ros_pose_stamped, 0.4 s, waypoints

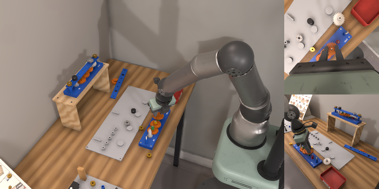R 431 30 65, 23 -21 -95, -68 -74 0, 22. Camera 122 903 1025, 30 -67 -67, -92 -39 -2
pose: {position: {x: 0.4312, y: 0.0300, z: 0.0647}, orientation: {x: 0.920, y: -0.358, z: 0.146, w: 0.057}}
gripper: {position: 0.0224}

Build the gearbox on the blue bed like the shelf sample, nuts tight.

pose: {position: {x: 0.4315, y: 0.0300, z: 0.0565}, orientation: {x: 0.925, y: -0.347, z: 0.147, w: 0.056}}
gripper: {position: 0.0000}
